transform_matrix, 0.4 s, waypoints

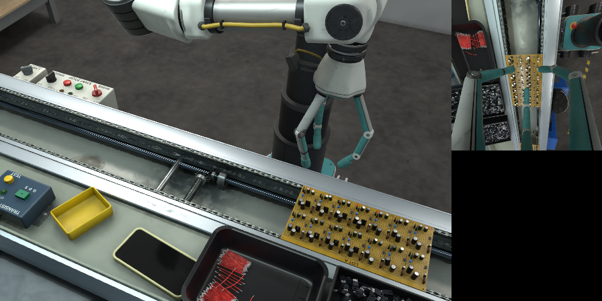R 368 115 154, 12 1 -99, -84 54 -10, 60, tips 0 -36 200, 31 18 200, -31 18 200. Base. Camera 954 185 730, -65 -29 -71, -41 91 0
matrix: -0.536 -0.835 0.124 0.368 -0.841 0.540 0.008 0.115 -0.073 -0.100 -0.992 0.154; gripper: 0.060; thumb: 0.000 -0.036 0.200; index: 0.031 0.018 0.200; middle: -0.031 0.018 0.200
base: 0.000 0.000 0.000

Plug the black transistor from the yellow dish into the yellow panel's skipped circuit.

matrix: -0.538 -0.836 0.110 0.351 -0.841 0.541 0.000 0.107 -0.060 -0.092 -0.994 0.165; thumb: 0.000 -0.037 0.200
